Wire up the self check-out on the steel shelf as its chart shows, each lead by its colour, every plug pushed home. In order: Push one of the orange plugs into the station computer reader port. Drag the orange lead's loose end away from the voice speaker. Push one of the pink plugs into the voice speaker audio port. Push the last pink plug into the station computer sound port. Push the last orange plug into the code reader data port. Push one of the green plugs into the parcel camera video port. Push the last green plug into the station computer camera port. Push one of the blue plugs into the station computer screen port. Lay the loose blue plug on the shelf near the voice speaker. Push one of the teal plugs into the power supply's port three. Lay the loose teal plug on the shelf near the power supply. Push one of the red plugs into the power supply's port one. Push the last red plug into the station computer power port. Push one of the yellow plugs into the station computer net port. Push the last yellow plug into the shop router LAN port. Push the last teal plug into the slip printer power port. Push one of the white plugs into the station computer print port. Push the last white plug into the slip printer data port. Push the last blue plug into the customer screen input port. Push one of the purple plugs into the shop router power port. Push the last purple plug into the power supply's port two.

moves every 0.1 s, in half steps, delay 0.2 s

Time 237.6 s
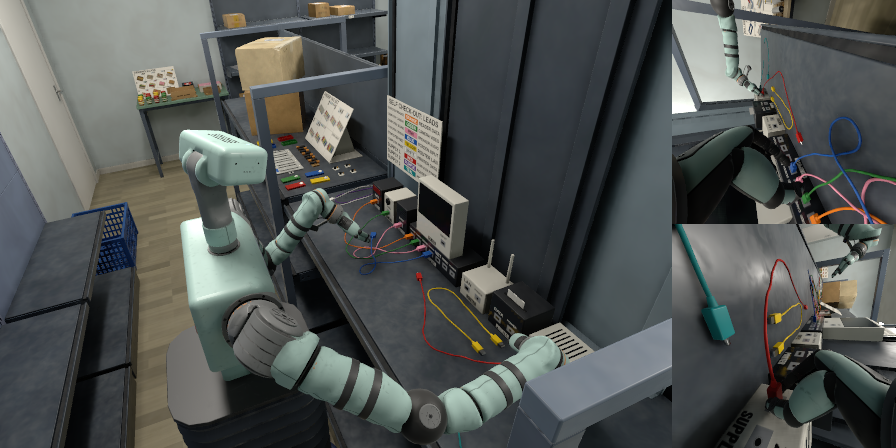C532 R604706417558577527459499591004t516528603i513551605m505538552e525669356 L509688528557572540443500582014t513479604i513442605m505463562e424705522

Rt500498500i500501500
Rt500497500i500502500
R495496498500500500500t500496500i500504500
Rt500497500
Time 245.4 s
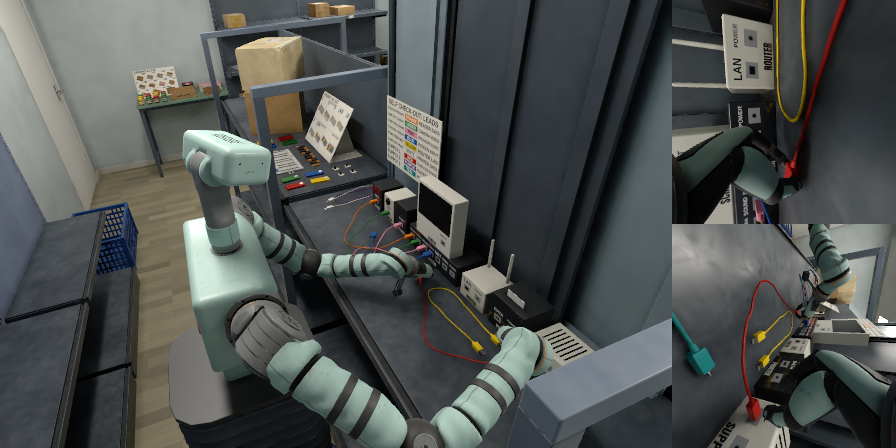C532 R594696413560577523464500593013t513521604i513558605m505537562e519667342 L552714505497577564400500495005t513474604i513449605m505463558e463694505

L496462495500520500500e502486533
L495462493500528500500i501506498m500500498e498488533
L496466491500534500500e492490535
L498468490500536500500m500499498e493488539
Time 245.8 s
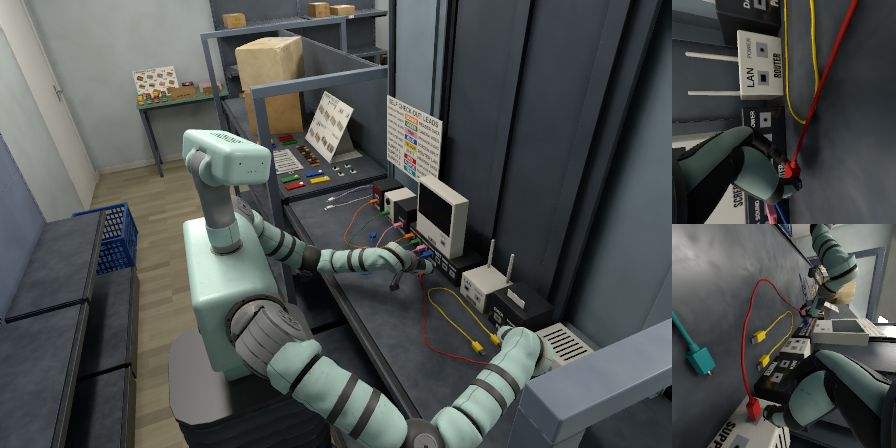C532 R594696413560577523464500593013t513521604i513558605m505537562e519667342 L552708504505577564400500507005t513474604i513449605m505463555e463693511

L499472487500536500500t501492498i501508498e495486538
L501476485500536500500t501490497i501509497
L502478484500538500500t501489496i502511496m500500499
L502482484498538501500t501487496i502512496
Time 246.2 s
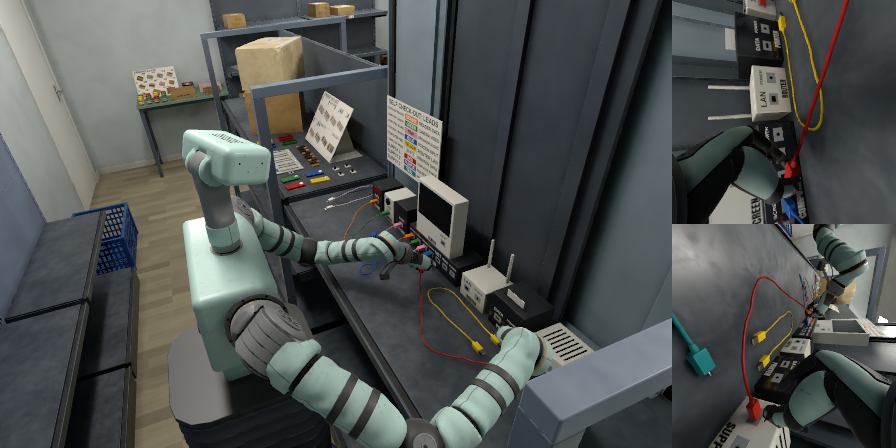C532 R594696413560577523464500593013t513521604i513558605m505537562e519667342 L553701501524576560407500537005t513473604i513449605m505462553e461690519

L502486484498536501500t501486495i502514495
L504488483497536499500
L505490485499538498500
L506492489500538500500
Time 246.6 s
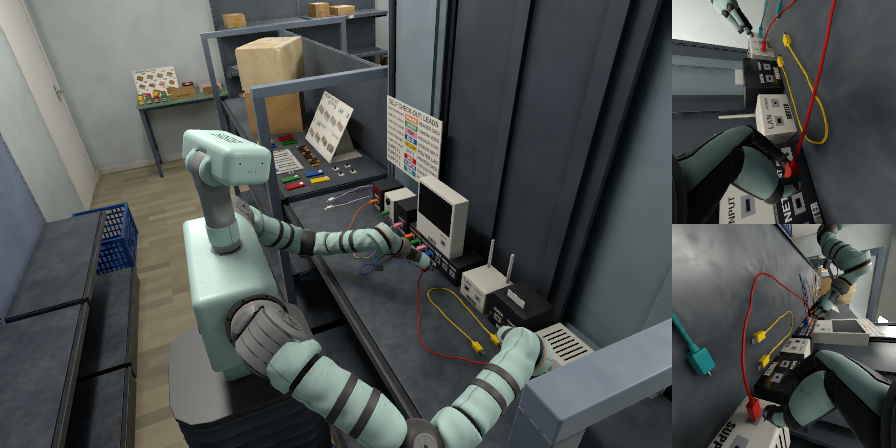C532 R594696413560577523464500593013t513521604i513558605m505537562e519667342 L554699497538576552419500559004t513473604i513449605m505462553e461686526

L507496491498538501500
L510498492498536501500
L511498494500536500500
L512500498500536500500
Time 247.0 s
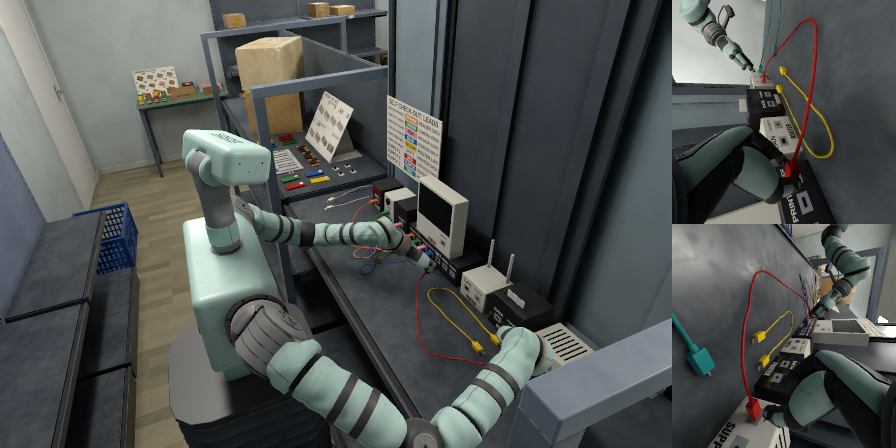C532 R594696413560577523464500593013t513521604i513558605m505537562e519667342 L557698494552576538442500581004t513472604i513449605m505462553e461681531

L511502502498532501500
L510502503498522501500
L506498504499512498500t500489497i502512496
L501498504499506498500t500494499i501508498
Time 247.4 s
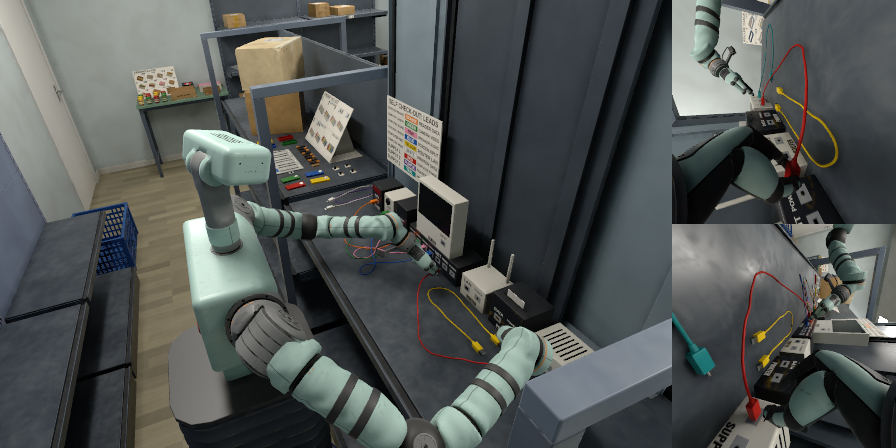C532 R594696413560577523464500593013t513521604i513558605m505537562e519667342 L560699493559577525460500592004t513472604i513449605m505462553e462676534

Lt500495499i501506498
R496496501
Lm500500501
L498498501
